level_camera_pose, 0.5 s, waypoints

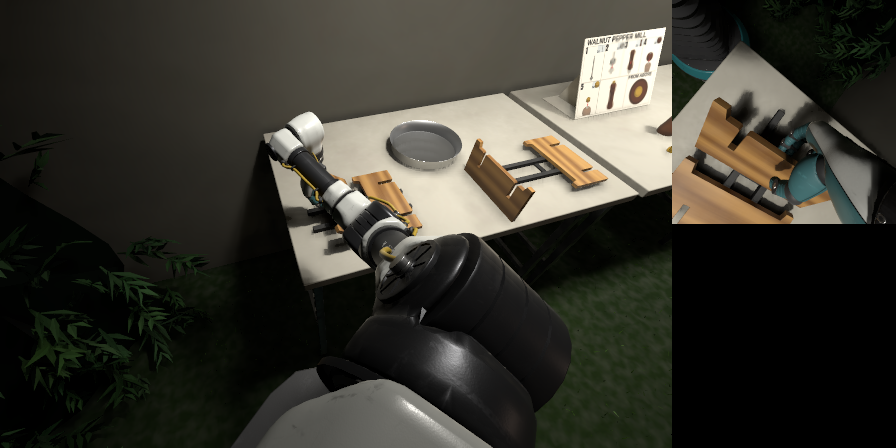R -9 609 609, 66 72 20, -69 69 -21, 33, tips 15 23 125, 24 70 125, 7 71 125, -10 40 66, -21 39 60. Base. Head -55 50. Camera 702, 0 77 64, 100 0 0
R498652402566572520431569479033t500500500i500500500m500500500r500500500l500500500 B500500500 E500500

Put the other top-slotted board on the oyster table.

R498651403566572520431569479031t500503500i500498500m499499500l500501500
